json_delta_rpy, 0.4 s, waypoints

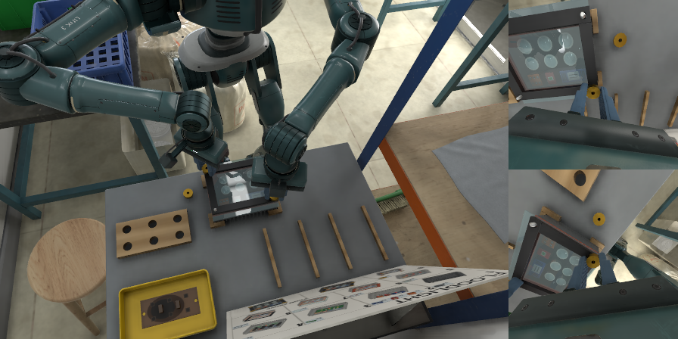R 368 -239 76, 0 1 -100, -83 -56 0, 22. L 503 -122 75, 0 -1 -100, 54 84 -1, 22. Base. Camera 759 -321 738, -44 24 -86, 44 90 3

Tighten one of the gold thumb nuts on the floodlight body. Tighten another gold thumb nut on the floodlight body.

{"right": {"position": {"x": 0.2, "y": -0.8, "z": 0.0}, "rotation": {"roll": 0.0, "pitch": 0.0, "yaw": -0.5}, "grip": 0.40}, "left": {"position": {"x": -0.2, "y": 1.3, "z": 0.0}, "rotation": {"roll": 0.4, "pitch": -0.3, "yaw": -1.0}, "grip": 0.40}, "base": {"forward": -0.2, "left": -0.1, "turn_left": 0.0}}
